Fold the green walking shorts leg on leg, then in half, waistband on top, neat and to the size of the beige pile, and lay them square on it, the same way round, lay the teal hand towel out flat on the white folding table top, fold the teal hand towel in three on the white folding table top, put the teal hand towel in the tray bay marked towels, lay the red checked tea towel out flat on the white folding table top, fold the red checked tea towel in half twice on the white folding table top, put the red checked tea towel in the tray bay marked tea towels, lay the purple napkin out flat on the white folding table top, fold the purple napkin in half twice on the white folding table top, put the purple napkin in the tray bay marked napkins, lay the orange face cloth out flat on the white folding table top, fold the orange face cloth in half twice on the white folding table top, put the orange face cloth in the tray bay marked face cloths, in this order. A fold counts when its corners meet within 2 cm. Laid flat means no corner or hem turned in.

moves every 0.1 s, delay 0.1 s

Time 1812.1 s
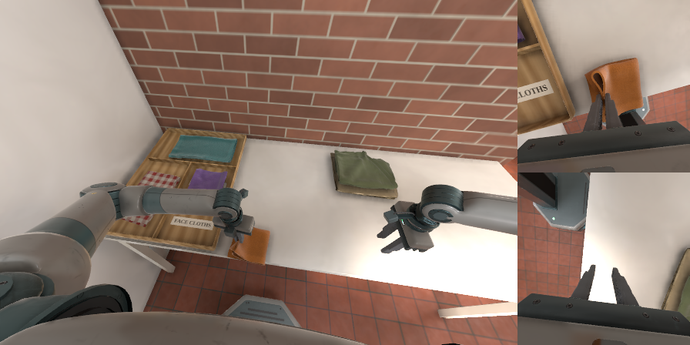C551 R603664305500600500514500599040e660557255 L479682315505600499596495474008e391614316 E508550

L506466501501499502500
L505462502501498502500e513486518
L505459502501498502500e514483520
L504456503500497502500e514479522
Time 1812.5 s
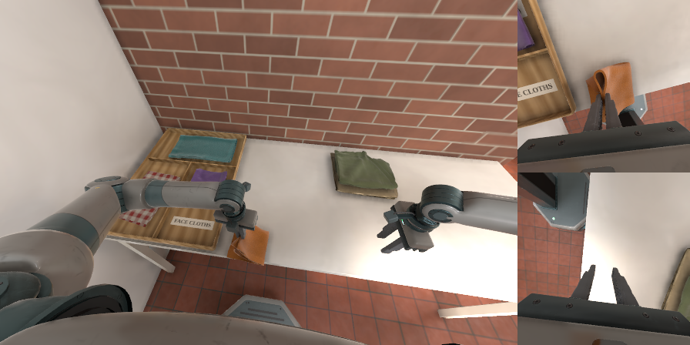C551 R603664305500600500514500599040e660557255 L481673316503600499597497475008e394612320 E508550

L503454503500497503500e514468527
L500453504e512461529
L498452505500498502500e508451530
L496451505500498501500e503451526
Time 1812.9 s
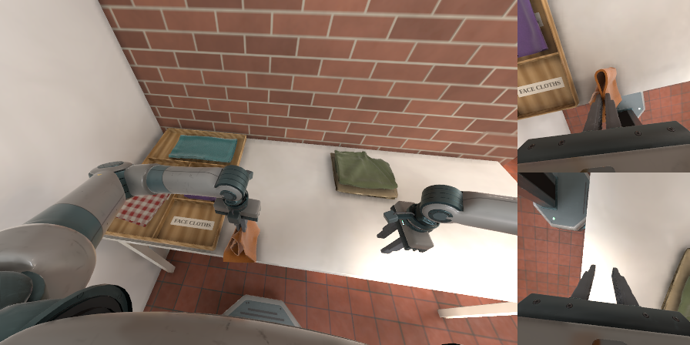C551 R603664305500600500514500599040e660557255 L483659317501600500598499478008e398603328 E508550

L493451506500497501500e499455520
L491452506500497501500e495453517
L491455507500497501500e494451515
L492456507500497500500e494454512
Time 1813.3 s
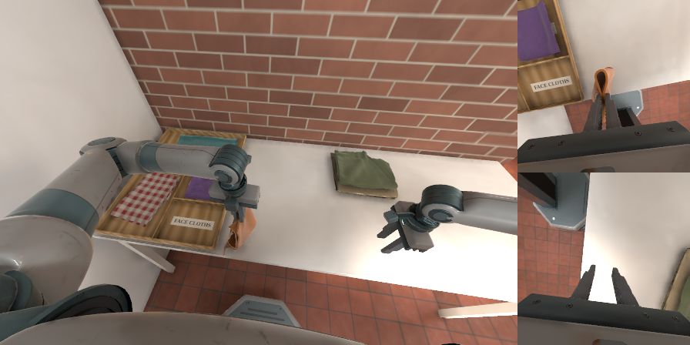C551 R603664304500600500514500599040e660557255 L481642320500600500598500481008e398585336 E508550

L492459507
L492461507499497500500
L491464506
L491466505
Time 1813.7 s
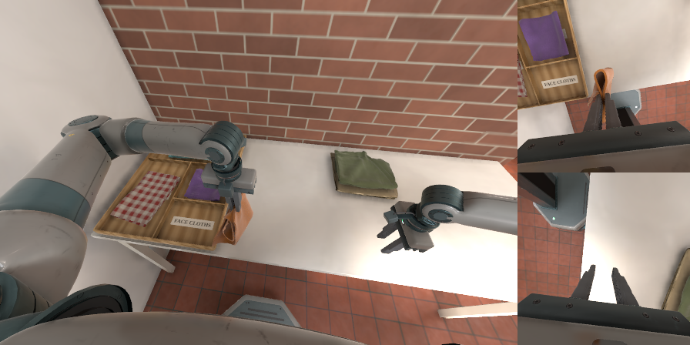C551 R603664304500600500514500599040e660557255 L479629322500600500599500484008e396573338 E508550

L492472504500498500500e494476501
L494478503e495477501
Le497483501
hold
